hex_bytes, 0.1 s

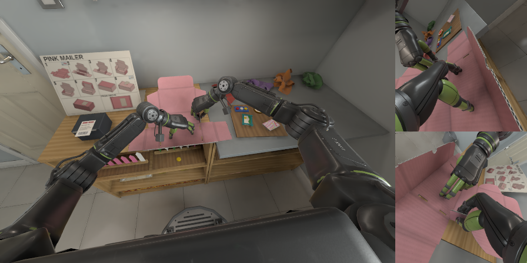R 11 489 479, -3 97 23, -99 0 -14, 0, tips 15 41 123, 23 53 125, 6 52 121, -10 43 56, -22 41 51. L -81 525 395, -3 99 14, -95 2 -31, 94, tips 15 8 124, 24 -101 125, 7 -101 125, -10 -41 66, -21 -39 60. Base. Head -8 52. Camera 541, 0 79 62, 100 0 0

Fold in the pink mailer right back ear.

800800800800800800FFF7CE74084080D83380D7F885A8278008008008008008008008008008008008002D67F97F580D800800800800800800800800800800800800800800800800800
